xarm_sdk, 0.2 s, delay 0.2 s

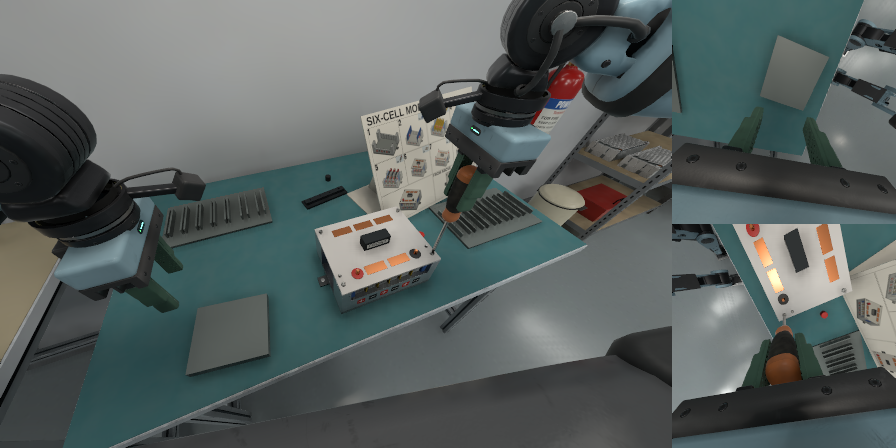R 428 -247 247, -1 0 -100, 100 3 -1, 29. L 371 195 193, -1 0 -100, -98 -21 1, 52. Base. Head -9 47. Camera 185 -11 477, 67 -10 -73, -15 -99 0
right.set_servo_cartesian([428.3, -246.9, 247.4, -179.4, -0.2, 91.7])
right.set_gripper_position(223)
left.set_servo_cartesian([370.8, 195.1, 192.6, 179.5, 0.2, -78.0])
left.set_gripper_position(404)
base.move(0.0, 0.0, 0.0)
head.move(-8.7, 47.0)

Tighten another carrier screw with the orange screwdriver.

right.set_servo_cartesian([428.2, -247.3, 253.5, -179.4, -0.1, 96.8])
right.set_gripper_position(0)
left.set_servo_cartesian([371.4, 194.6, 192.3, 179.5, 0.2, -78.0])
base.move(0.0, 0.1, 0.0)
